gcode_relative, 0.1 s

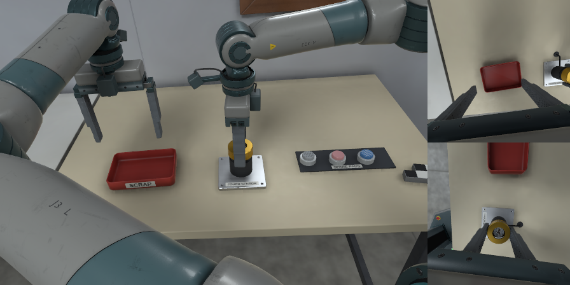R 601 119 63, 0 0 -100, 91 -41 0, 57. L 695 352 127, 0 0 -100, -31 -95 0, 128. Camera 48 327 563, 76 -20 -62, -32 -94 -8

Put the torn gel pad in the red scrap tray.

T1 G91 G1 X-0.4 Y0.1 Z17.3 A0.0 B0.0 C0.0 S47.4
